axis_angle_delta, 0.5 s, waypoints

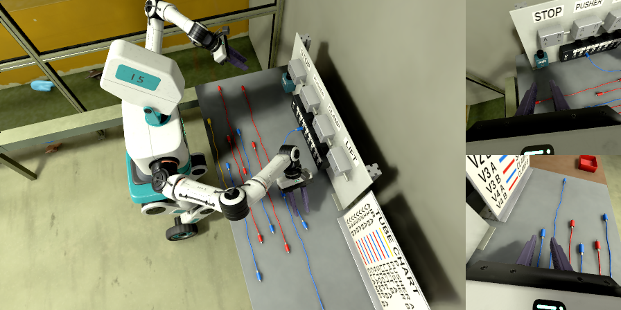R 532 -435 910, 8 -66 -75, -99 -12 0, 37. L 462 199 1101, 67 -8 -74, -11 -99 0, 34. Base. Camera 226 -708 2109, 8 44 -90, 97 -24 -3

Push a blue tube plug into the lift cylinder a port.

right position: 0.2 -0.8 -0.9; rotation: 0.59 -0.46 0.66 0.2; gripper: 3.4
left position: 0.0 0.0 0.0; rotation: 0.08 0.48 -0.87 0.2
base: 0.0 0.0 0.0
